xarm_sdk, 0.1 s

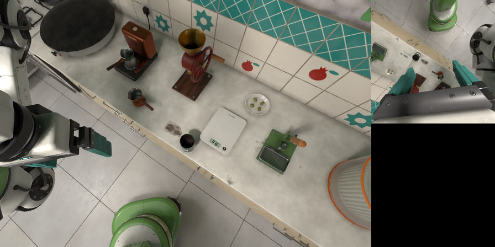R 339 -228 1492, 0 0 -100, 0 100 0, 94. Camera 241 -427 1810, 34 -2 -94, -19 -98 -4
arm.set_servo_cartesian([339.1, -228.3, 1491.8, 180.0, 0.0, -180.0])
arm.set_gripper_position(850)

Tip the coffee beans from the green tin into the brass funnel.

pass
